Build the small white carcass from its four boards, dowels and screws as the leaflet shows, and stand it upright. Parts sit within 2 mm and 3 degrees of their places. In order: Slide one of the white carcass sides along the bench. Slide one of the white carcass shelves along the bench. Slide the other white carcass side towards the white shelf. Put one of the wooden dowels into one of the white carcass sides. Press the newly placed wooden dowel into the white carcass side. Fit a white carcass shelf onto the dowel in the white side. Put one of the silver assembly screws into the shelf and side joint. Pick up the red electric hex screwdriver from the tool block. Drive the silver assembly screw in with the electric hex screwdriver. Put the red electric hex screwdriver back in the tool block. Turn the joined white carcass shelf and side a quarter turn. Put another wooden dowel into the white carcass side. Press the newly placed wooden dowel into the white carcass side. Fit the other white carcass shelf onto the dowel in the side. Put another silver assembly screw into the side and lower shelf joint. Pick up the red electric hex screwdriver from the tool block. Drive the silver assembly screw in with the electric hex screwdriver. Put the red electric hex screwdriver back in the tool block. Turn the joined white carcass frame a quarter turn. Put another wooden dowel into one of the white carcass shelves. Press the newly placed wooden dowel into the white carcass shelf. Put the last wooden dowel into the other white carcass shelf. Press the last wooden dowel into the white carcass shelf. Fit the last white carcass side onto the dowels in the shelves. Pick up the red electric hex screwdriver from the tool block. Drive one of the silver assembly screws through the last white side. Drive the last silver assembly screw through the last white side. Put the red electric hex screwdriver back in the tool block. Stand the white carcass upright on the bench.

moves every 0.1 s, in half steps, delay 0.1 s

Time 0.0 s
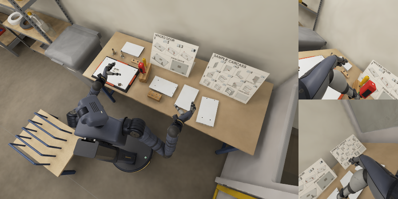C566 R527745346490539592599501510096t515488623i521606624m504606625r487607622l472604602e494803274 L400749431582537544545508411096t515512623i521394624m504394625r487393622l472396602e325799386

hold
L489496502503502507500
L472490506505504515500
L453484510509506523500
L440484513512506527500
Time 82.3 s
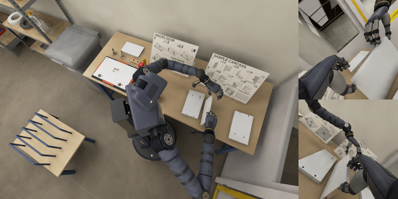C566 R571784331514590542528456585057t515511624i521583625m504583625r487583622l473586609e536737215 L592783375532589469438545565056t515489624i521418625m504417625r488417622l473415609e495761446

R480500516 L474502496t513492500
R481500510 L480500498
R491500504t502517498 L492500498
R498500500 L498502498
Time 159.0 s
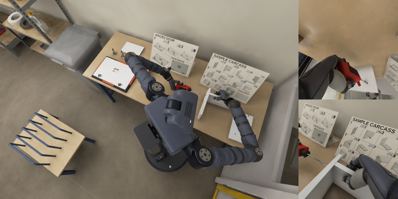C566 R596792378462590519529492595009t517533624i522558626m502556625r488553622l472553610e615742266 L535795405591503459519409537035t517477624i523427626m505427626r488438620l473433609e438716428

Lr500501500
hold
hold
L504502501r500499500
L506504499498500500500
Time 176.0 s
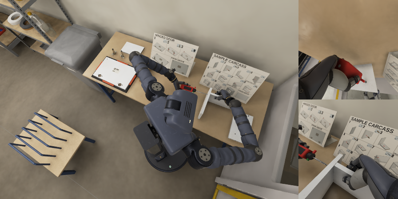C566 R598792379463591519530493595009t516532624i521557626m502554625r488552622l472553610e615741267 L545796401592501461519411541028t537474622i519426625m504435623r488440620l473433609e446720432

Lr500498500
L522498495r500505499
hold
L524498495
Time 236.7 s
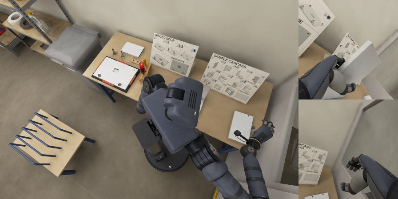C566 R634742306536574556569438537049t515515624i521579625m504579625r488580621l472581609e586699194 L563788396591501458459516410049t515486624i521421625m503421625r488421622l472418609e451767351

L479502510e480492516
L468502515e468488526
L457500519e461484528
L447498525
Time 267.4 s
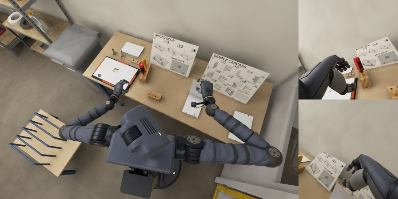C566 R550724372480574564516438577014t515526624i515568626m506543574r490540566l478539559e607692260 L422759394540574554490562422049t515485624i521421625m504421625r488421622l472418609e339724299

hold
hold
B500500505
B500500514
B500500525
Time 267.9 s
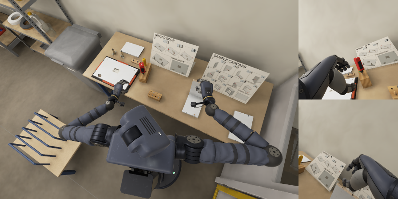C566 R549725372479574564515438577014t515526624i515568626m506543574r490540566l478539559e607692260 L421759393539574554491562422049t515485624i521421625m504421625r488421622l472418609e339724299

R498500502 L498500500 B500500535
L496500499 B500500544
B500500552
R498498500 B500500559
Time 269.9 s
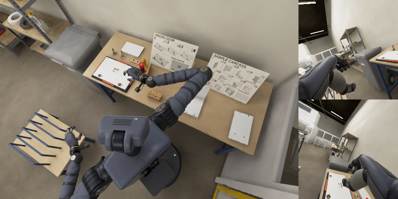C566 R429725395437574523449438560014t515526624i515568626m506543574r490540566l478539559e553693371 L333759307482574565555562445049t515485624i521421625m503421625r488421622l472418609e357724184

R504500501 L502500502
B504500500
B509500499
B515500499
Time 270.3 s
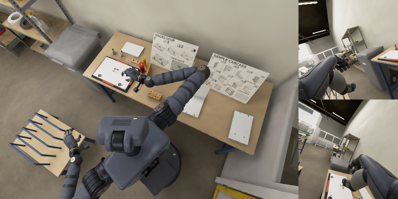C566 R426724394436574522448438559014t515526624i515568626m506543574r490540566l478539559e549693373 L332759305481574565556562446049t515485624i521421625m504421625r488421622l472418609e358724182

B522500500
B528500500
B533500500
B538500500
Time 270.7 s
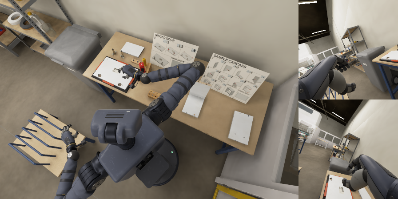C566 R419724402437574522448438559014t515526624i515568626m506543574r490540566l478539559e543693380 L325759313481574564556562446049t515485624i521421625m504421625r488421622l472418609e352724188

R500500502 B543500500
B548500500
B553500500
B557500500
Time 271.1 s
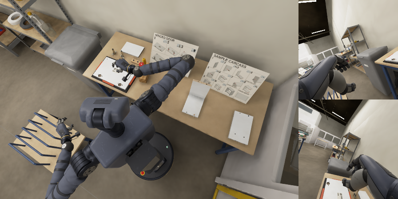C566 R405724416436574522448438559014t515526624i515568626m506543574r490540566l478539559e530692393 L311759327481574564556562446049t515485624i521421625m504421625r488421622l472418609e339724202

B560500500
B564500500
B567500500
B568500500
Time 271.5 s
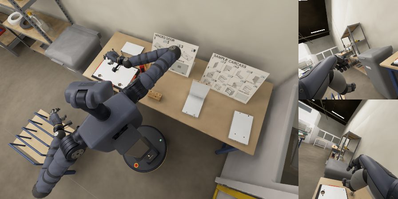C566 R386724436437574522448438559014t515526624i515568626m506543574r490540566l478539559e512692412 L292759347481574564556562446049t515485624i521421625m503421625r488421622l472418609e321724221

B570500500
B572500500
B572500500
B572500500
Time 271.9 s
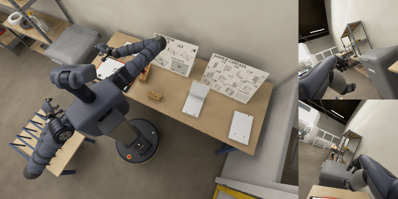C566 R365724459437574522448438559014t515526624i515568626m506543574r490540566l478539559e490692435 L270759370481574564556562446049t515485624i521421625m504421625r488421622l472418609e299724244

B572500500
B571500500
B570500500
B568500500
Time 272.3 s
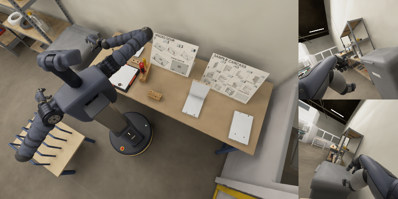C566 R343725482437574522448438559014t515526624i515568626m506543574r490540566l478539559e468692458 L248759393481574564556562445049t515485624i521421625m504421625r488421622l472418609e277724267

B565500500
B563500500
B560500500
B555500500
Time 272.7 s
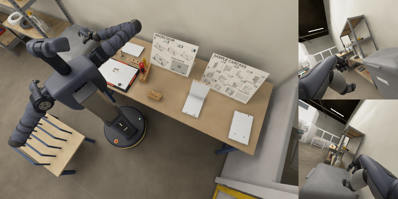C566 R323725503437574522448438559014t515526624i515568626m506543574r490540566l478539559e448692479 L229759413481574564556562445049t515485624i521421625m503421625r488421622l472418609e257724288

B551500500
B547500500
B542500500
B536500500
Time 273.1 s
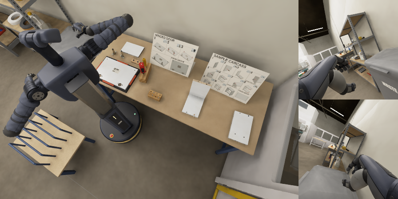C566 R307725519437574522448438559014t515526624i515568626m506543574r490540566l478539559e432692495 L213759429481574564556562445049t515485624i521421625m503421625r488421622l472418609e241724304

B531500500
B525500500
B519500500
B513500500
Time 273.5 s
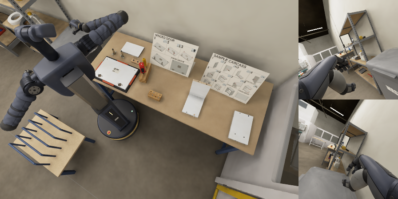C566 R298725528437574522448438559014t515526624i515568626m506543574r490540566l478539559e423692506 L204759439481574564556562445049t515485624i521421625m504421625r488421622l472418609e231724315

B508500500
B503500499
B500500493
B499500485
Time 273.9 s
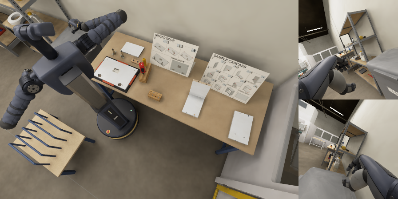C566 R297725530437574522448438559014t515526624i515568626m506543574r490540566l478539559e420692508 L202759441481574564556562445049t515485624i521421625m504421625r488421622l472418609e229724317

B499500477
B500500469
R502502502 L502500502 B500500461
B500500454
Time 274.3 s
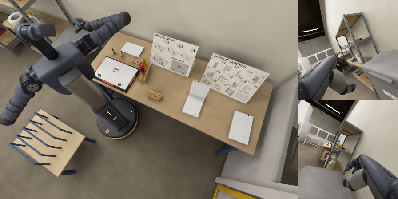C566 R308724532439574527453438563014t515526624i515568626m506543574r490540566l478539559e427692503 L207759451486574566552562441049t515485624i521421625m503421625r488421622l472418609e224724324

R504500501 L502498502 B500500448
B500500442
B500500437
B500500432
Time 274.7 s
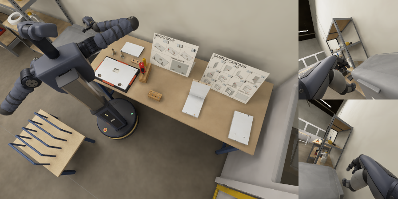C566 R331725535444574537464438570014t515526624i515568626m506543574r490540566l478539559e443692487 L218759472497574567541562433049t515485624i521421625m504421625r488421622l472418609e214724343

B500500427
B500500424
B500500421
B500500419
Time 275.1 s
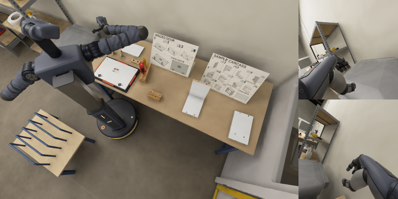C566 R363725533454574548481438576014t515526624i515568626m506543574r490540566l478539559e460692461 L238759497512574566525562426049t515485624i521421625m503421625r488421622l472418609e205724371

L500500500 B500500418
B500500419
R500500498 B500500419
B500500420
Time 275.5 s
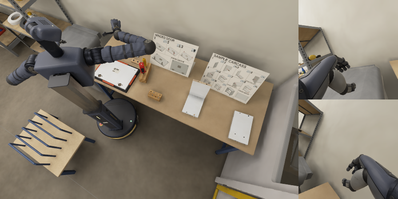C566 R396725522467574558500438579014t515526624i515568626m506543574r490540566l478539559e473692428 L266759518528574561506562422049t515485624i521421625m504421625r488421622l472418609e204724404

B500500422
B500500425
B500500429
B500500434
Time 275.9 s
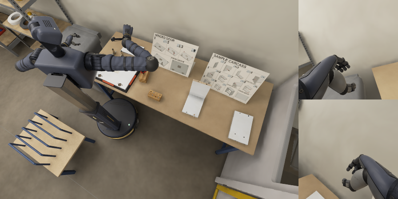C566 R424725504482574565519438576014t515526624i515568626m506543574r490540566l478539559e477692394 L297759531542574553487562423049t515485624i521421625m504421625r488421622l472418609e210724436

B500500439
R498498502 B500500445
B500500451
L498500500 B500500458
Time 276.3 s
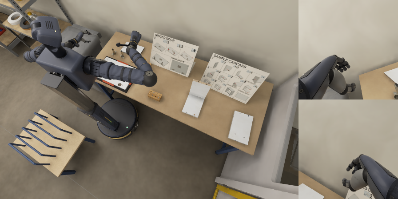C566 R442725486494574567532438572014t515526624i515568626m506543574r490540566l478539559e474692368 L322759536551574544474562426049t515485624i521421625m504421625r488421622l472418609e220724459

B500500465
B500500473
B500500480
R500500502 L498500500 B500500488
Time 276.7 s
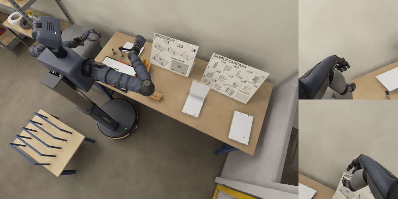C566 R451724475500574567539438568014t515526624i515568626m506543574r490540566l478539559e470692353 L336759536555574539466562429049t515485624i521421625m504421625r488421622l472418609e227724472

hold
R498500502 L498500502
hold
hold
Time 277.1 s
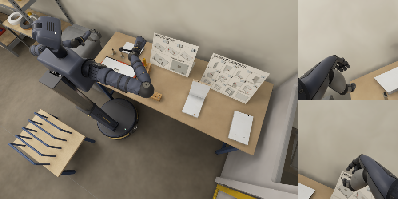C566 R452725474501574567540438568014t515526624i515568626m506543574r490540566l478539559e469692350 L338759536555574538465562430049t515485624i521421625m503421625r488421622l472418609e229724474

hold
hold
R500506500 L500506500
R500518500e500518500 L500518500e500518500
R500532500e500534500 L500532500e500534502
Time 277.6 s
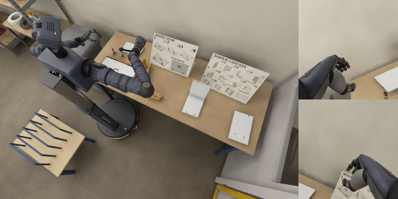C566 R452726474501574567540438568014t515526624i515568626m506543574r490540566l478539559e469693350 L338760536555574538465562430049t515485624i521421625m503421625r488421622l472418609e229724473

R500544500e500544500 L500544500e500544500
R500552500e500546502 L500552500e501552494
R500552500e500546502 L500552500e503550495
R500540500e500540500 L500540500e500540500
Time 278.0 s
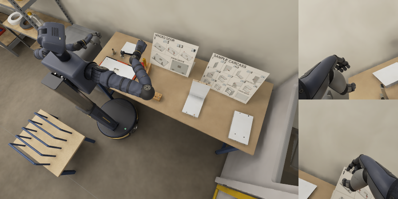C566 R452736474501574567540438568014t515526624i515568626m506543574r490540566l478539559e469701350 L338771536555574538465562430049t515485624i521421625m504421625r488421622l472418609e229734473

R500536500e500538500 L500536500e500536502
R500536500e500538500 L500536500e500538502
R500540500e500540500 L500540500e500540500
R500538500e500540500 L500538500e500538500
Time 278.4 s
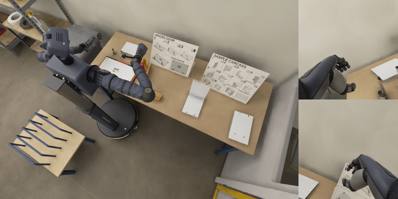C566 R452745474501574567540438568014t515526624i515568626m506543574r490540566l478539559e469710350 L338779536555574538465562430049t515485624i521421625m504421625r488421622l472418609e229743473

R498530500e498536498 L500530500e497530503
R498514500e498522498 Le497516505
hold
hold
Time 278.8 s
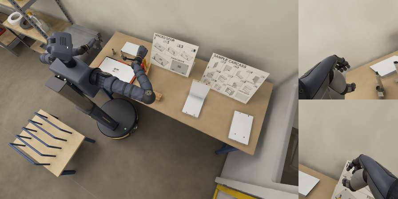C566 R452750474501574567540438568014t515526624i515568626m506543574r490540566l478539559e469718350 L338784537555574538465562430049t515485624i521421625m504421625r488421622l472418609e229749474

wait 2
L500502500
Rt500497501i500503501m500500503r500500501
Rt499487502i500515502m500501515r500498510l501499503
Rt499474501i501524501m499518538r499507535l501499520
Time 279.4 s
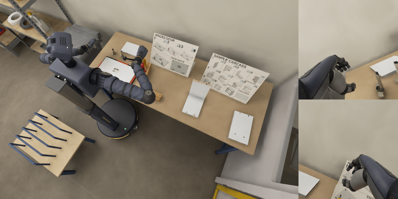C566 R452750474501574567540438568015t515526625i515569626m506543575r490540566l478539559e469718350 L338784536555574538465562430049t515485624i521421625m504421625r488421622l472418609e229749474

Rt500468498i504527498m498551546r496532552l498518543
Rt501475497i504522497m498555533r498558543l493554542
Ri504514497m500542511r499552520l491563521
Rm500520500r500535502l495544499
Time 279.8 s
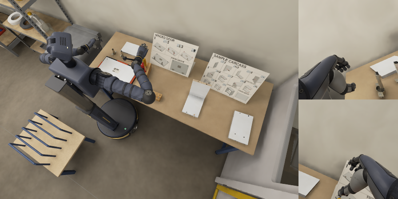C566 R452750474501574567540438568085t515493624i519599626m504586625r487570620l476558605e469718350 L338784536555574538465562430049t515485624i521421625m504421625r488421622l472418609e229749474

Rr500516498l500518494
R502500500t500501500i501496501m500498499r500503498l501492503 Lt500502500i500498500m500497500r500497500l500498500
R508498512505496505500t500510501i500485501m500488500r500491499l501492504 L520508513501506504500t500504500i500496500m500496500r500496500l501497500
R514496528513490513500t500515501i500485501m500488500r500490499l500490504 L545516528503514507500
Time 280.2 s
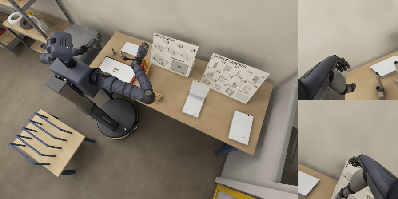C566 R452750474501574567540438568096t515489623i521605624m504605625r487604622l472599605e469718350 L338784536555574538465562430050t515486624i521421625m503421625r488420622l472418609e229749474

R521496544518486518500t500514500i500488500m500488500r500489500l500494501 L567522541502520511500l500498500
R524494550522484521500t500512500i500495500m500488500r500488500l500495501 L580526548501524513500
R521492554524484522500t499506500i500495500m500495500r500494500l500497500 L583526551503524513500
R517488555526484522500t500505500i500495500m500495500r500495500 L585526551505526513500
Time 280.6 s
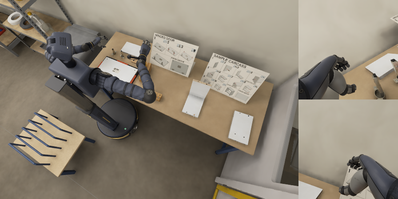C566 R455748483486564575542435563067t515506624i521588625m504588625r487589622l473586609e470723354 L351789544555578531451560436057t515489624i521417625m503417625r488417622l472414609e239754485

R507484561526482520500t500509500m500499500r500497500 L585526551505526513500
R500484566527484518500t500501500i500499500r500498500 L585528551503526515500
R486490575518486510500t500499500i500499500m500499500r500498500 L585528551503526515500
R468502581507486497500r500499500 L585526553503524513500
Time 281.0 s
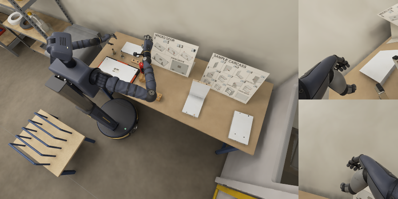C566 R456744497467545583544430556055t515513624i521583625m504584625r487584622l472585609e469742364 L370796555552582523434556449057t515489624i521417625m503417625r488417622l472414609e258750503

R463516576495486485500t500499500 L583528553503524513500
R470536561482488478500m500499500 L581526551505524513500
R483552551475492474500 L574520547505522513500
R494564546473494474500 L563518538504518511500
